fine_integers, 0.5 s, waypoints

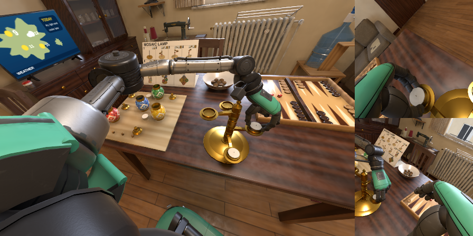R 511 -229 347, -10 37 -92, 73 66 19, 96, tips 15 -12 123, 21 106 124, 4 106 125, -13 107 122, -28 104 102. L 520 7 125, 0 0 -100, -10 100 0, 30, tips 14 -23 125, 24 -69 126, 6 -68 125, -10 -43 56, -22 -42 51. Base. Head 35 37. Camera 153 50 478, 52 46 -72, 57 -81 -11
51141,-22865,34658,-11258,-26353,-4518,9600,1498,-1196,12309,2109,10565,12424,397,10619,12530,-1252,10669,12162,-2813,10436,10222,52012,710,12533,-1551,31370,-47,3047,1380,-2332,12473,2352,-6916,12571,583,-6843,12486,-977,-4277,5578,-2169,-4204,5107,0,0,0,6195,6472

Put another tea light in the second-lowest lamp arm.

51173,-22859,34644,-11258,-26349,-4514,9600,1493,-1193,12310,2112,10562,12425,393,10616,12531,-1256,10666,12164,-2816,10434,10224,52034,717,12413,-1547,31377,-18,3523,1364,-2089,12500,2395,-7161,12590,584,-7160,12476,-994,-4228,5622,-2100,-4122,5181,6,-9,0,6189,6469
